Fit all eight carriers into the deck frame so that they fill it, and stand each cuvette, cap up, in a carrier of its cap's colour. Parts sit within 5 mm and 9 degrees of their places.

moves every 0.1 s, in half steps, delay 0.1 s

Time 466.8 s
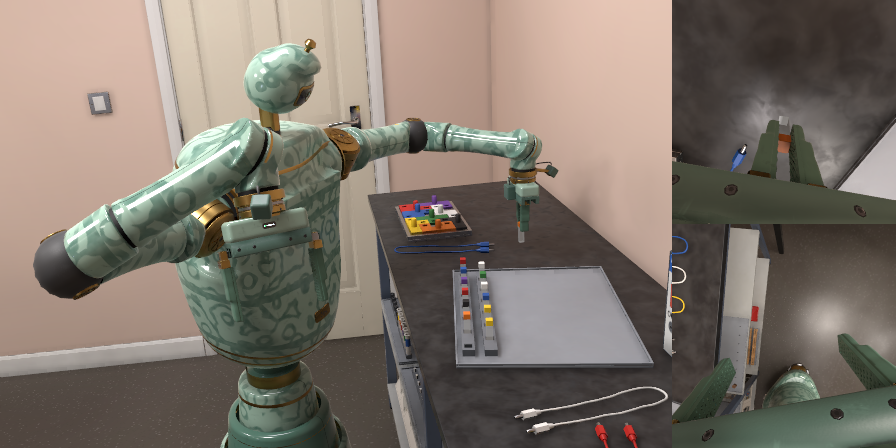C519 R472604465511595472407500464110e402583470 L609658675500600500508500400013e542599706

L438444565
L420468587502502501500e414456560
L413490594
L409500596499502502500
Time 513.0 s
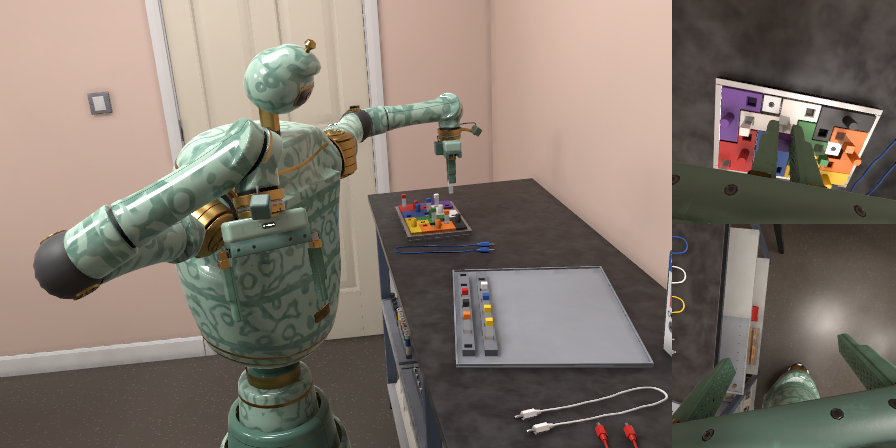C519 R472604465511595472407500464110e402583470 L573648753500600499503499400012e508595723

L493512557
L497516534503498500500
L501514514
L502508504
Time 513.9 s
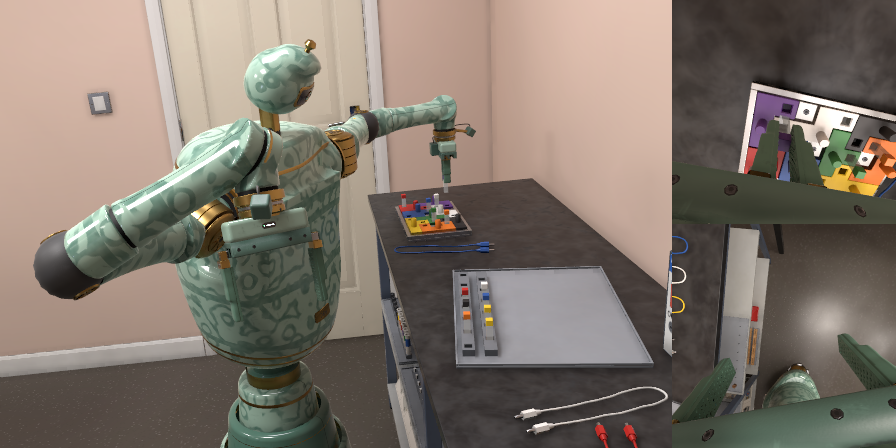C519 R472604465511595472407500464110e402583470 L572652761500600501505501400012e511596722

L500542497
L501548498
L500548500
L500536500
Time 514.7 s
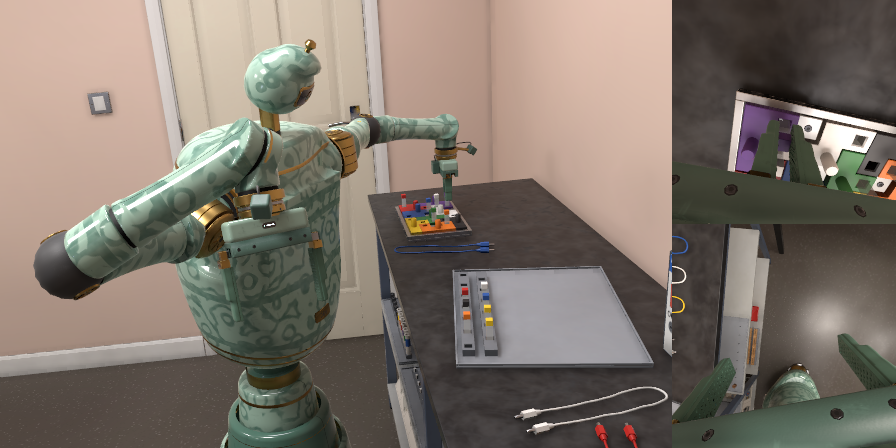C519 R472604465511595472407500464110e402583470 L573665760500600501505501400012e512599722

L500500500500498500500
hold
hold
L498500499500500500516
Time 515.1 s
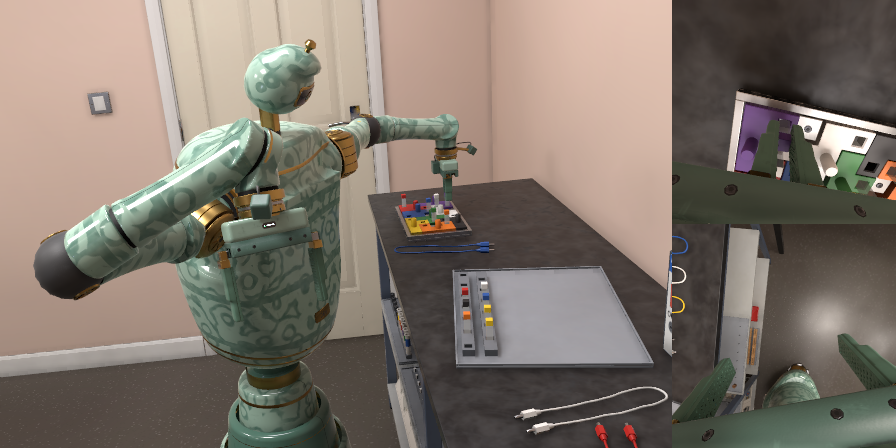C519 R472604465511595472407500464110e402583470 L573665760500600501505501400012e512599722

hold
L499498502
hold
L500494500
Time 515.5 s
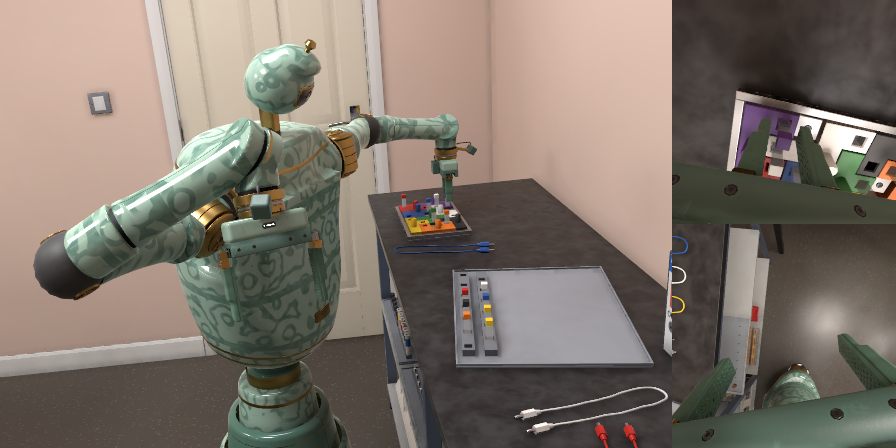C519 R472604465511595472407500464110e402583470 L572665760500600501506501400028e512599722

L500474500e496502502
L500452494
L506446463
L513456424500502500514
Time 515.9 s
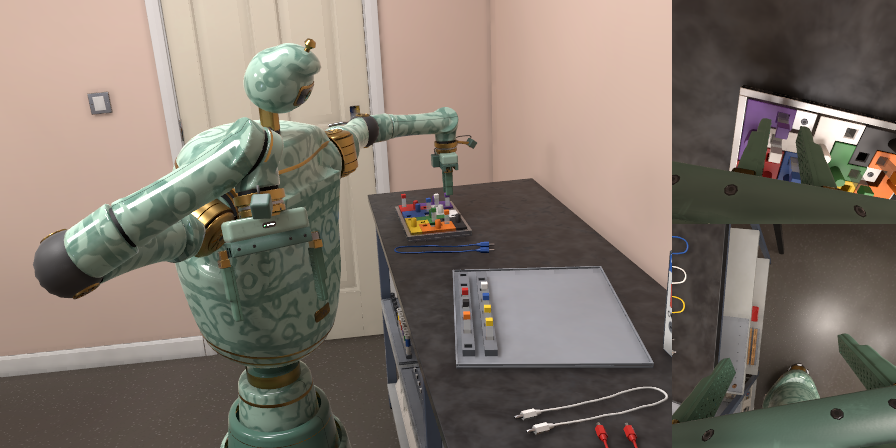C519 R472604465511595472407500464110e402583470 L573657757500600501506501400028e510597723

L519474392
L520490377
L521498370497502500500e500492500
L519500368e513496498
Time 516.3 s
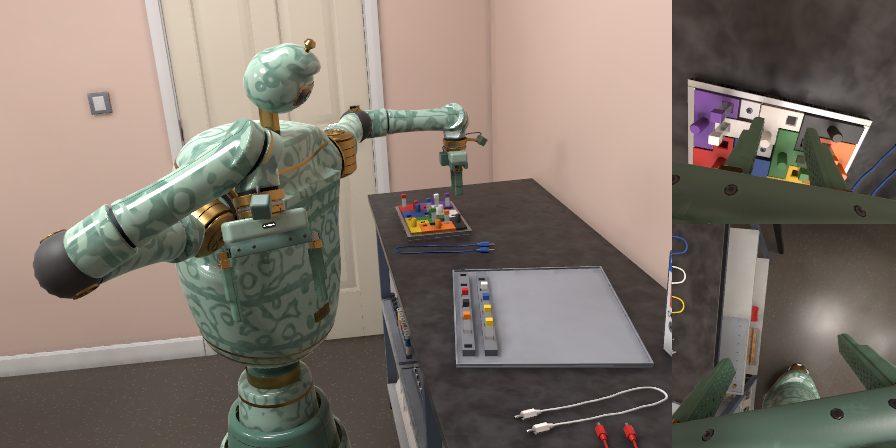C519 R472604465511595472407500464110e402583470 L578654734501600502504502400042e506594723

L517500367497502503500e524494494
L515500367497504503500e533494492
L512500364e538498490
L508500366497504500500e539498489
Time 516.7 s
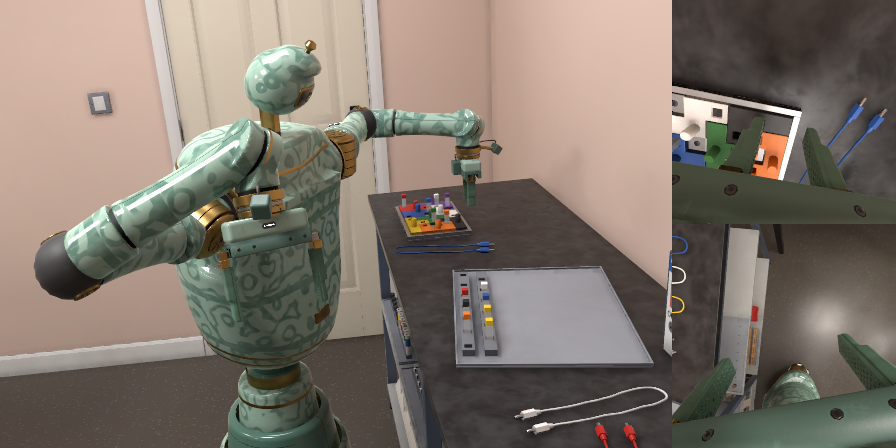C519 R472604465511595472407500464110e402583470 L582654706500600501502501400042e512594722

L505500366497504500500e547502485
L500500365499504502500
L496500367499504502500
L493500367499506502500
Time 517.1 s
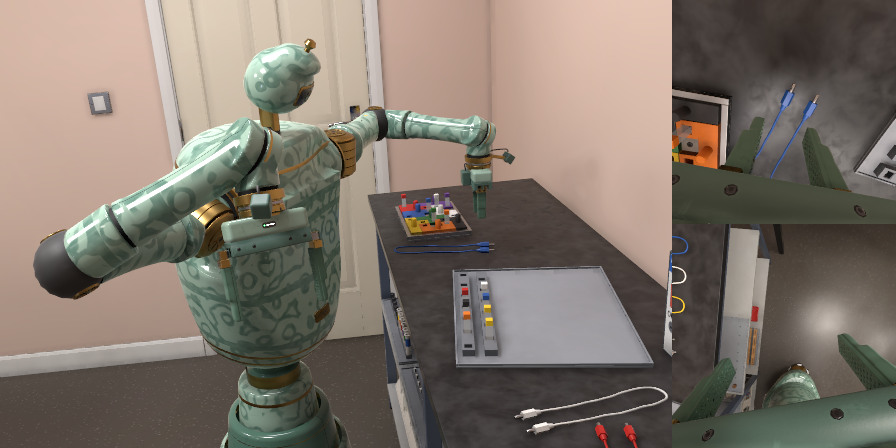C519 R472604465511595472407500464110e402583470 L583654679500600501500501400042e523594718

L489498369
L485500368497506500500
L481500370497506500500
L479498371499506502500
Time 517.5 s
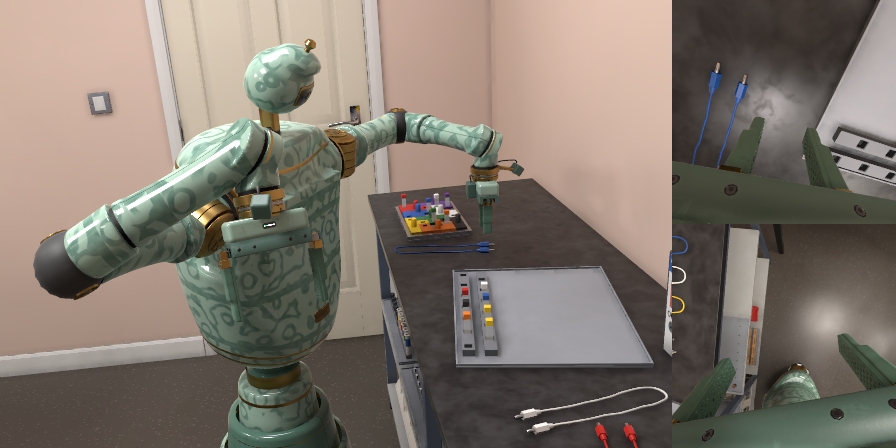C519 R472604465511595472407500464110e402583470 L581654651500600501496501400042e539596709

L475498373499506502500
L473500373500506500500e574508424
L470500373498506499500
L471498374498508499500
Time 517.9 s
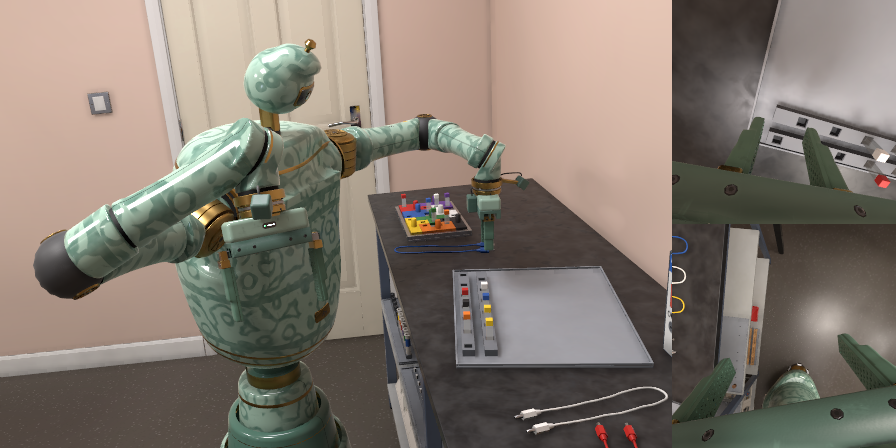C519 R472604465511595472407500464110e402583470 L577654624500600501492501400042e555598693

L471500384499508502500
L471502396499506502500
L476508415497504500500
L481512430498504499500
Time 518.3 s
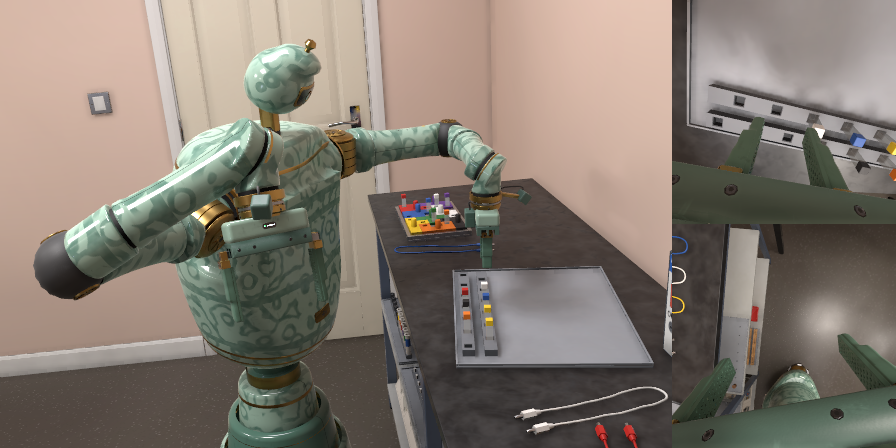C519 R472604465511595472407500464110e402583470 L571655602500600500487500401042e565599673

L487518454
L493518475497502500500
L497512492497502500500
L498504499
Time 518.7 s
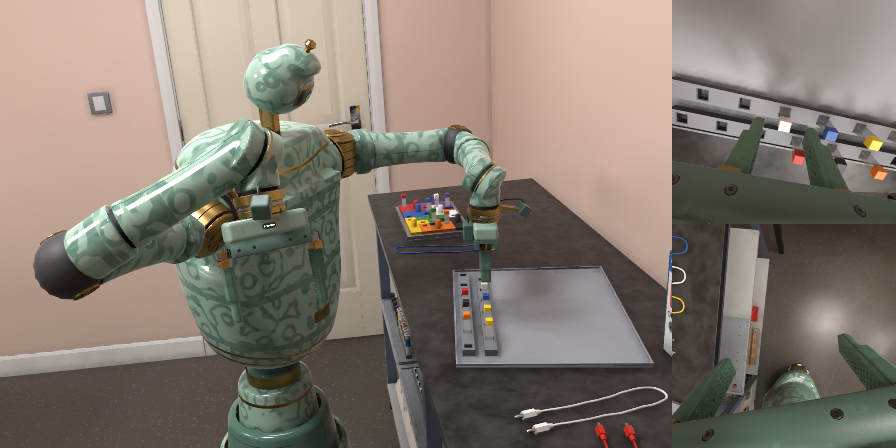C519 R472604465511595472407500464110e402583470 L569658595500600500485500401042e567601667

hold
hold
L502508501
L502520501500498500500
L502532501
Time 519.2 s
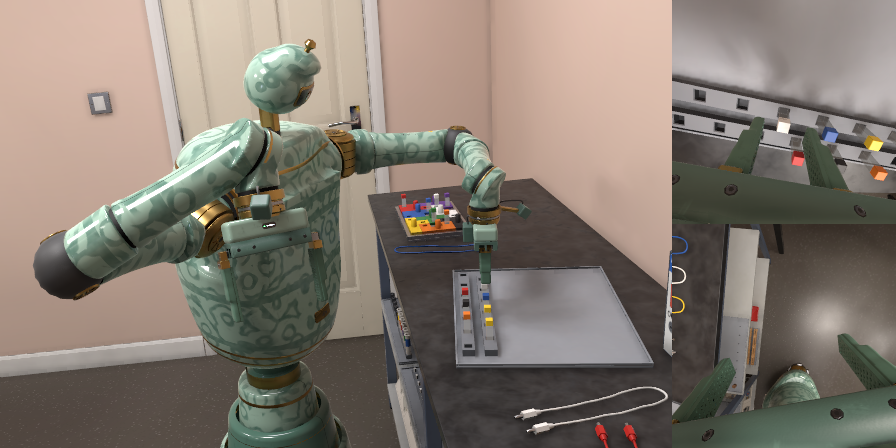C519 R472604465511595472407500464110e402583470 L569659595500600500485500401042e567602667

L500538500
L500528500
L500514500500500500460
L500502500500500500460
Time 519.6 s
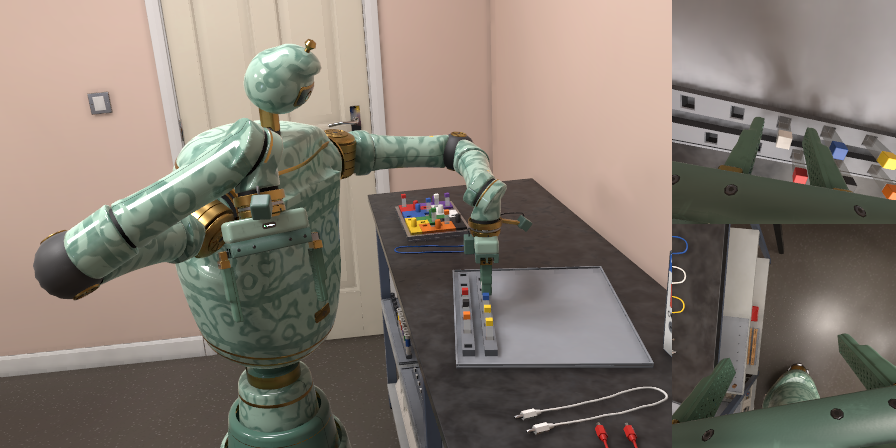C519 R472604465511595472407500464110e402583470 L570666595500600500486500401042e566605667

L499500502500500500466
hold
L500496500
L500480500
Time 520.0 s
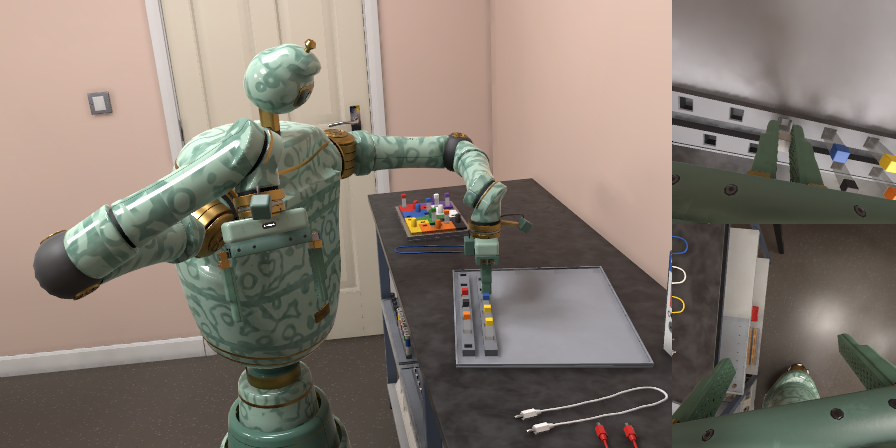C519 R472604465511595472407500464110e402583470 L570666595500600500486500401012e566605667

L499460502
L501434508
L506422521
L515432556
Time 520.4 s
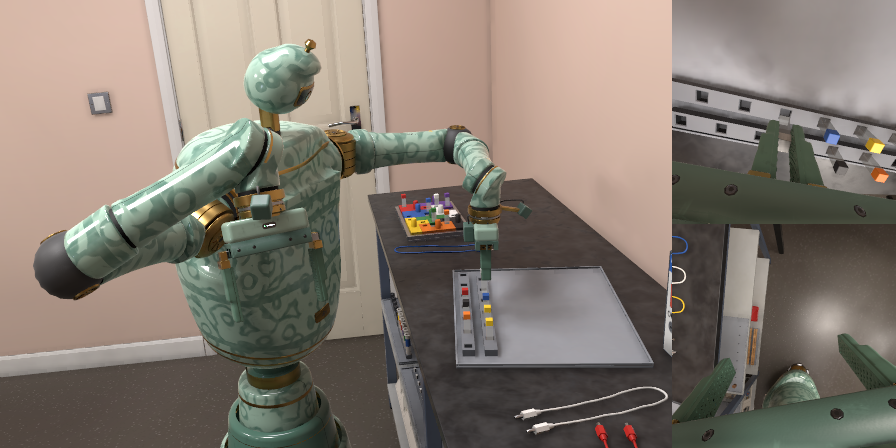C519 R472604465511595472407500464110e402583470 L570654597500600499486499401012e566599669

L524454592
L528476614502498501500
L530492624
L529500626502496501500
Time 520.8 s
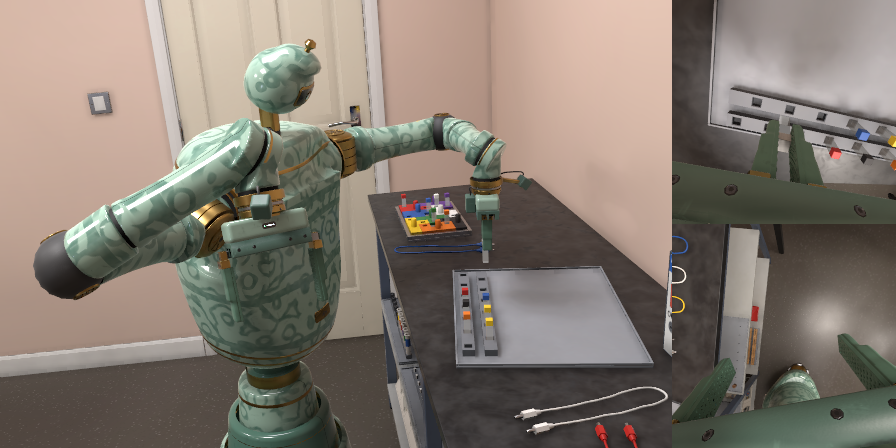C519 R472604465511595472407500464110e402583470 L575648618500600499487499401012e558596689

L526500626
L523500626501496498500
L521500629501496498500
L518500629
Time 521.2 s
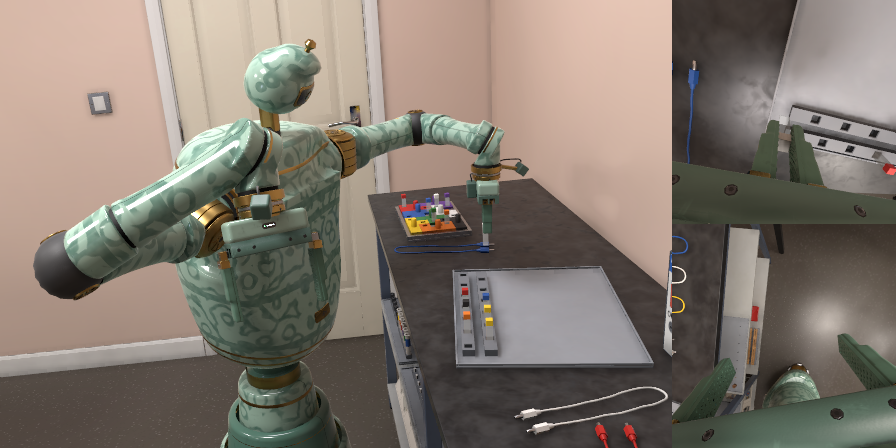C519 R472604465511595472407500464110e402583470 L580648645500600499489500401012e542595706

L515500629502496501500
L511500628503494500500
L506500630503494500500
L501500630503494500500e430500535
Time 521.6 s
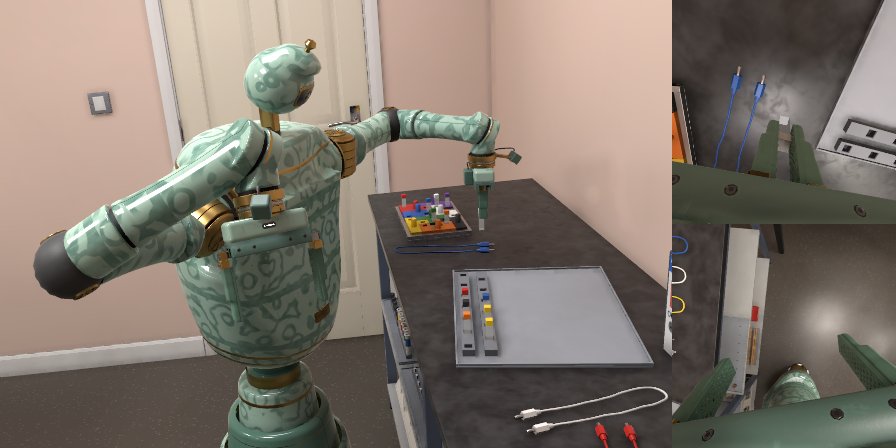C519 R472604465511595472407500464110e402583470 L582648675500600500493500400012e526594717

L498500631500494500500e433506529
L495500628501492498500
L491500630503492500500
L486500629503492500500
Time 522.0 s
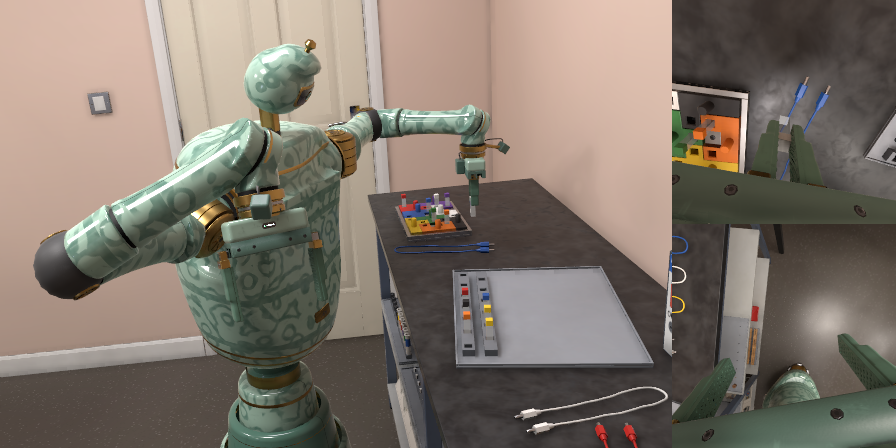C519 R472604465511595472407500464110e402583470 L580648698499600500498500400012e512594722

L485500627503492500500e460508510
L483500623503492500500e464512508
L484500613503494500500e475510505
L486502599503494500500e482506503
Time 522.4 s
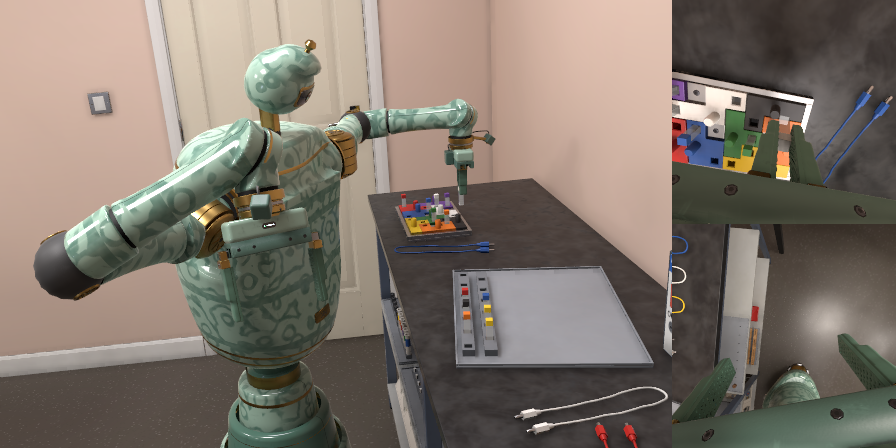C519 R472604465511595472407500464110e402583470 L576648724499600501503501400012e505596724

L489506580503494500500e489508501
L493512554
L495520530
L498516511
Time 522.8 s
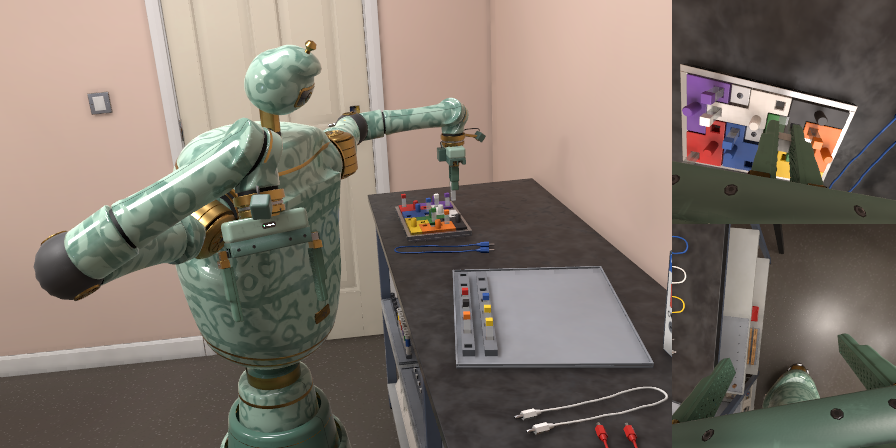C519 R472604465511595472407500464110e402583470 L574651736499600501505501400012e503597724

L500508503500498500500
hold
hold
hold
L501508498500502500500
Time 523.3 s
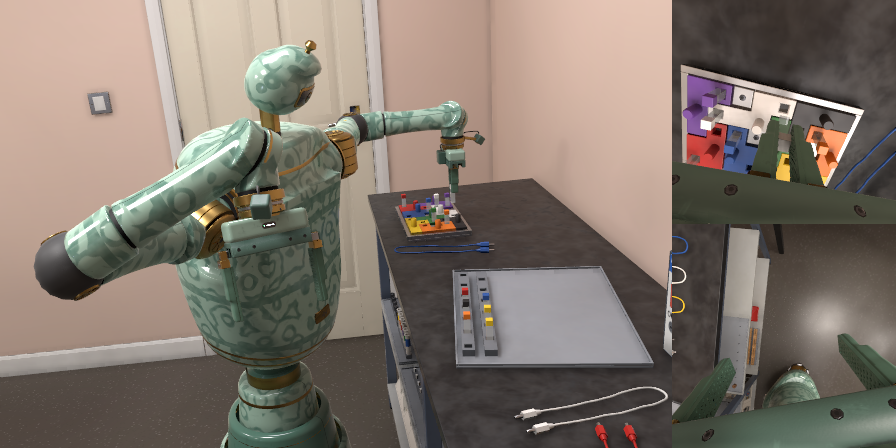C519 R472604465511595472407500464110e402583470 L574652737499600501506501400012e504597724

L503520500
L502532501
L500540500
L500544500e503518500
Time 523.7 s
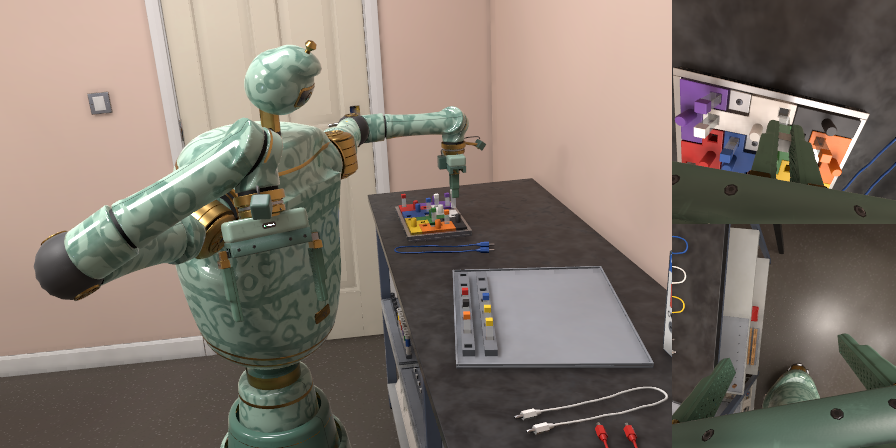C519 R472604465511595472407500464110e402583470 L574659737498600501505501400012e504598724

L500542500
L500532500
L500520500
L500508500
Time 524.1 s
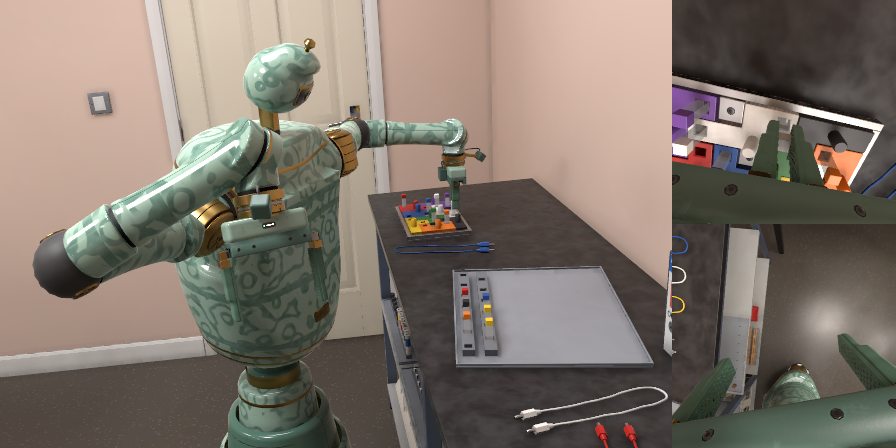C519 R472604465511595472407500464110e402583470 L574665737499600501505501400012e505601724

hold
hold
hold
L500500500500500500516
hold
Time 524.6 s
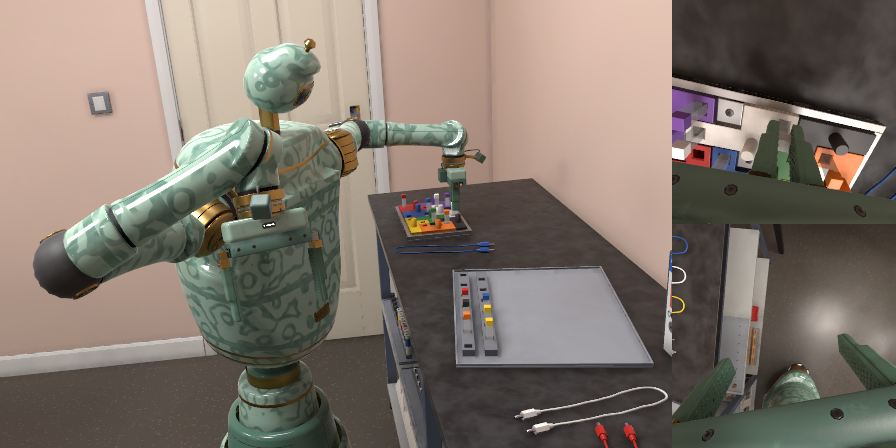C519 R472604465511595472407500464110e402583470 L574665737499600501505501400014e505601724

hold
hold
L500494500
L500472500
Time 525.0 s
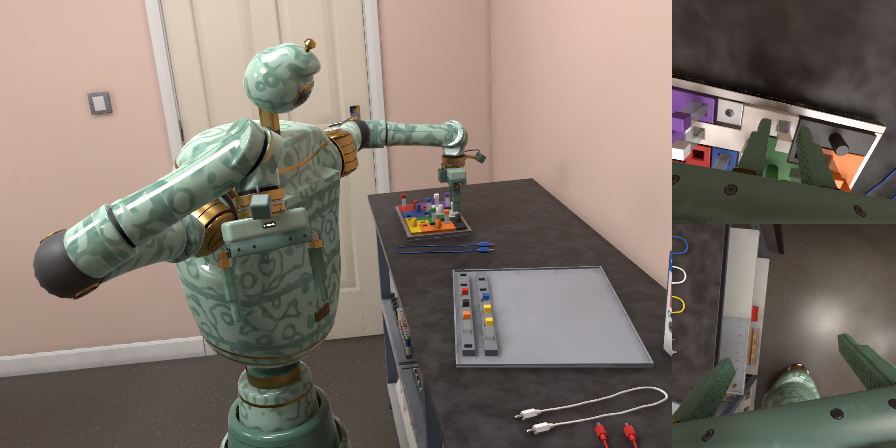C519 R472604465511595472407500464110e402583470 L574665737499600501505501400028e505601724

L501450493
L509446463
L518456428500500500514e510488498
L528474397500502500500e525492495
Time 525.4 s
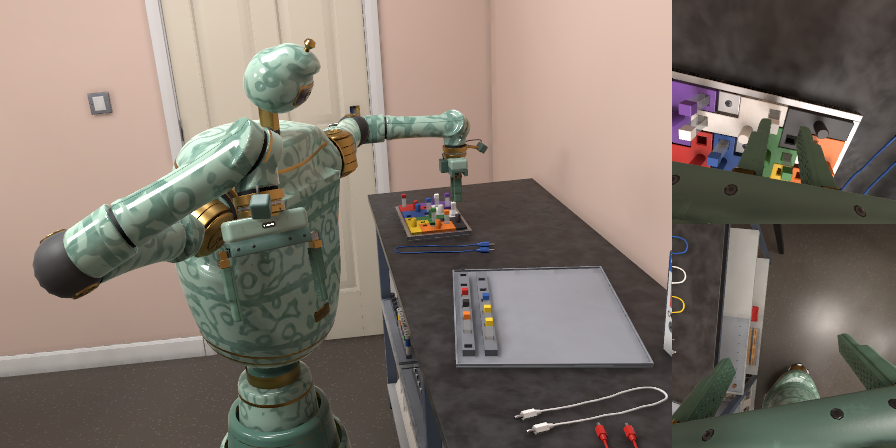C519 R472604465511595472407500464110e402583470 L576655729499600502505502400033e505598724

L532488377e539492492
L529496372499502502500e550490488
L525500371e556496485
L523500369497504500500
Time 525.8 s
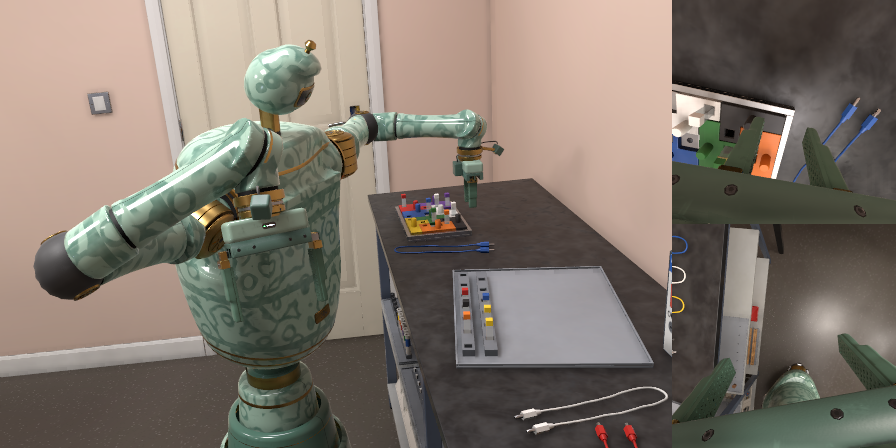C519 R472604465511595472407500464110e402583470 L583654703499600502504502400042e514596721

L518500370497504500500
L511500369497504500500
L505500366499504502500
L498500368500504500500
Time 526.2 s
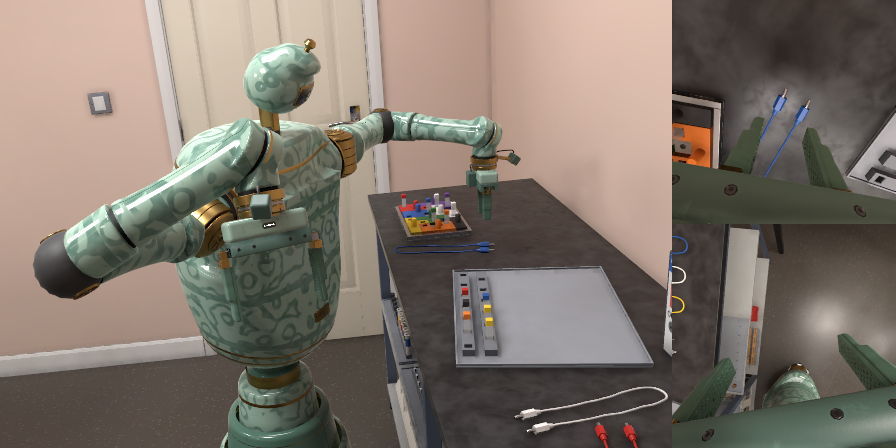C519 R472604465511595472407500464110e402583470 L587654676499600502501502400042e528595716

L491500367498506499500
L481498370497506500500
L474498374497506500500
L467498373497506500500
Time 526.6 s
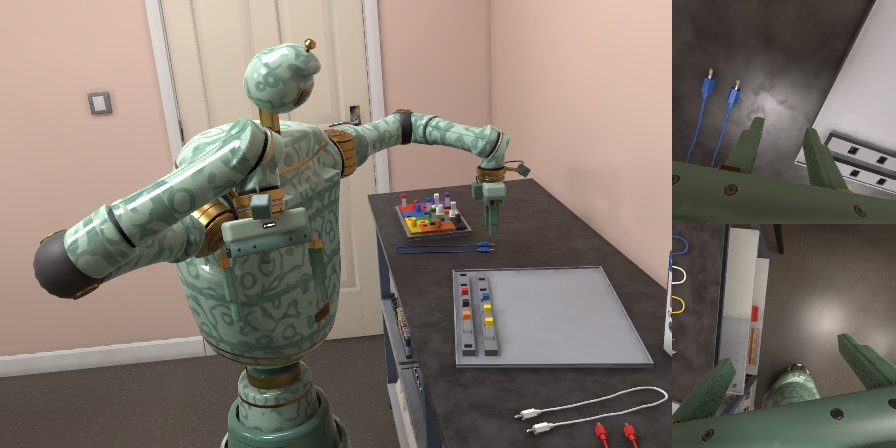C519 R472604465511595472407500464110e402583470 L584654649500600501497501400042e542596706

L460500375500506500500e566498436
L453500377500506500500
L452498381498506499500
L445498383497508500500
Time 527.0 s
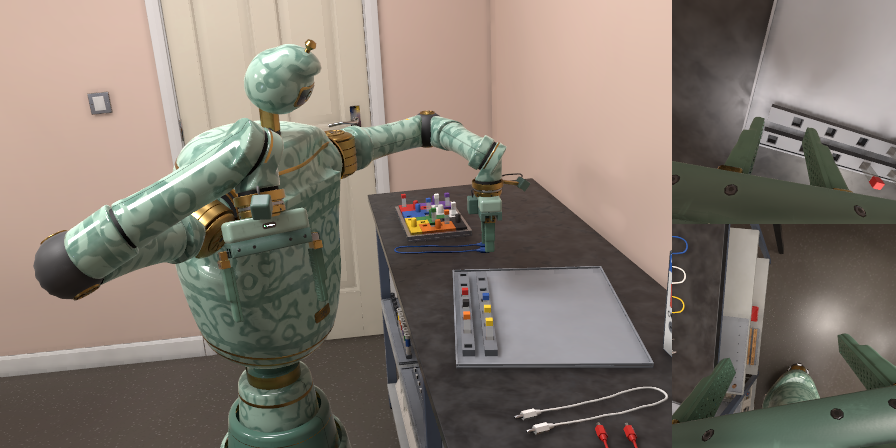C519 R472604465511595472407500464110e402583470 L575654622500600501493501400042e556596691

L441498385499508502500
L441500394499508502500
L447504406497506500500
L456508422497506500500
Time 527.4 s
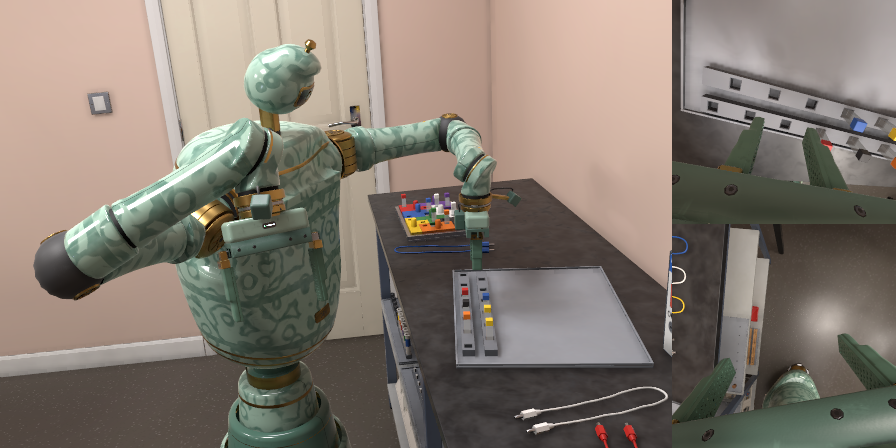C519 R472604465511595472407500464110e402583470 L564654600500600501488501401042e566595671

L466512439
L477518459
L486520477498502499500
L494512492
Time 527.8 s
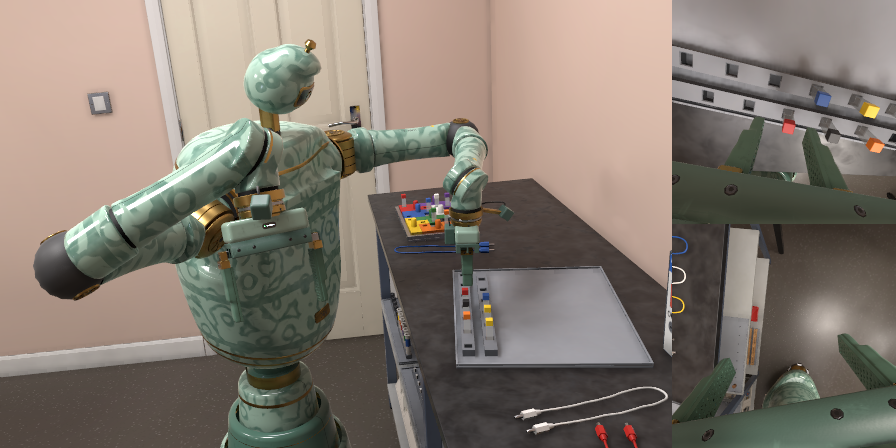C519 R472604465511595472407500464110e402583470 L558658590500600500486500401042e568596661

hold
hold
hold
hold
L500508500
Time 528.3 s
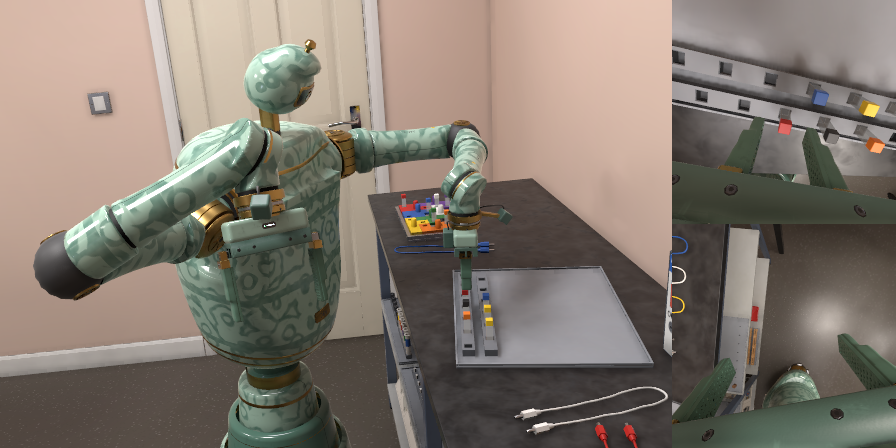C519 R472604465511595472407500464110e402583470 L558658590501600500486500401042e568597661

L498520499
L498530499
L500534500
L500526500
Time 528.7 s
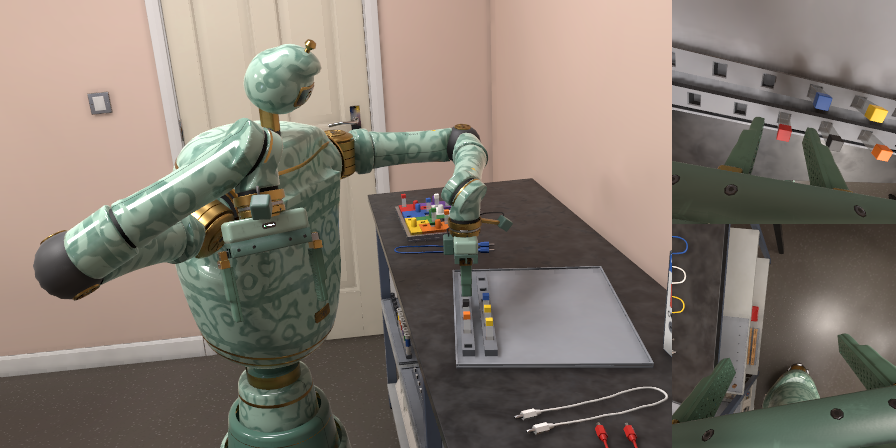C519 R472604465511595472407500464110e402583470 L558664589500600500486500401042e568600660

L500512500499500502460
L499502502499500502460
L499500502500500500475
hold
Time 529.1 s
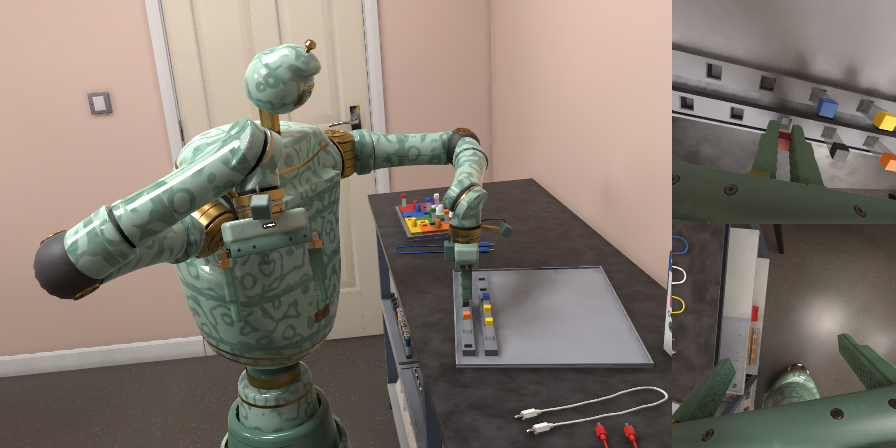C519 R472604465511595472407500464110e402583470 L558666589500600500486500401012e568601660

L500496500
L500478500
L500456503
L505430512
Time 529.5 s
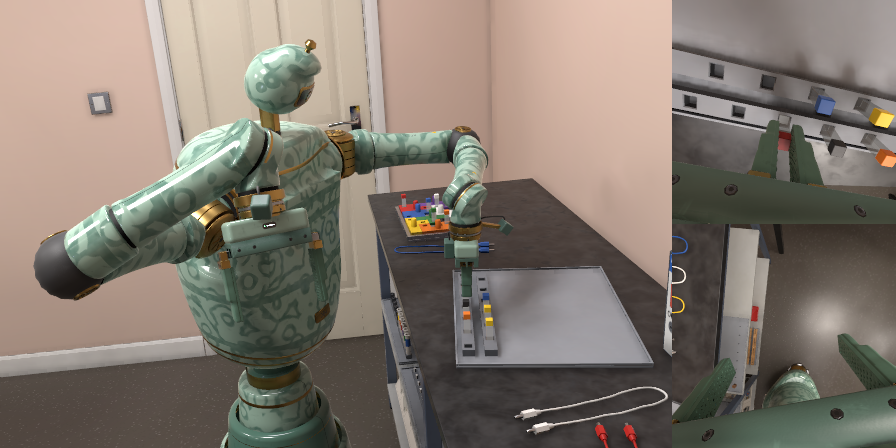C519 R472604465511595472407500464110e402583470 L558662590500600500485500401012e568599661

L515418526
L534434561
L552462596
L562482615
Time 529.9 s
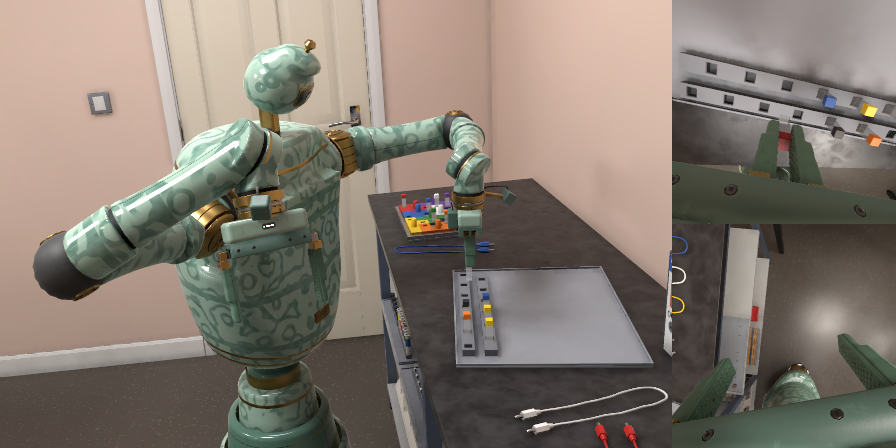C519 R472604465511595472407500464110e402583470 L565648601500600499485499401012e565592674

L561494619500498500500
L560500623501496498500
L558502625
L554500627503498500500
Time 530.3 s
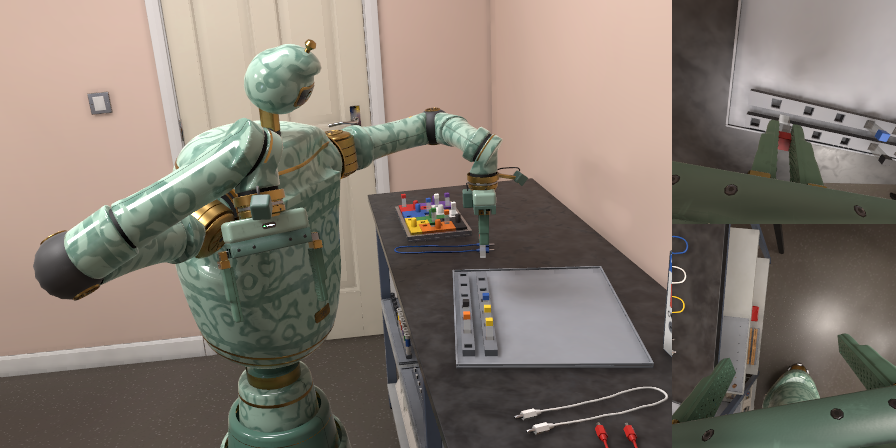C519 R472604465511595472407500464110e402583470 L577648626500600499487499401012e553594695

L549500630503498500500
L542500632501496498500
L535502634501496498500
L528500636500496500500
